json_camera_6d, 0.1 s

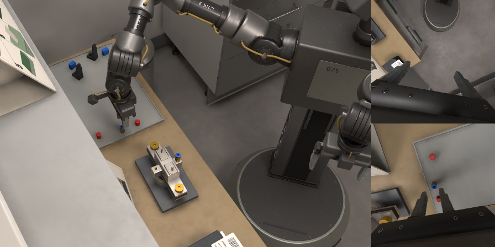R -200 -12 1735, -4 57 82, -47 -73 49, 30. L 376 116 1357, -5 57 82, 97 24 -11, 110. Base. Camera 1502, 5 -57 -82
{"right": {"position": [-0.200, -0.012, 1.735], "rotation": [-0.880, 0.369, -0.299, -0.473, -0.734, 0.487], "gripper": 0.030}, "left": {"position": [0.376, 0.116, 1.357], "rotation": [0.254, -0.787, 0.562, 0.966, 0.236, -0.106], "gripper": 0.110}, "base": [0.000, 0.000, 0.000]}

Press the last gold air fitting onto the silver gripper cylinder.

{"right": {"position": [-0.205, -0.008, 1.744], "rotation": [-0.881, 0.364, -0.302, -0.471, -0.738, 0.482], "gripper": 0.030}, "left": {"position": [0.376, 0.116, 1.357], "rotation": [0.254, -0.787, 0.563, 0.966, 0.236, -0.106], "gripper": 0.110}, "base": [0.000, 0.000, 0.000]}
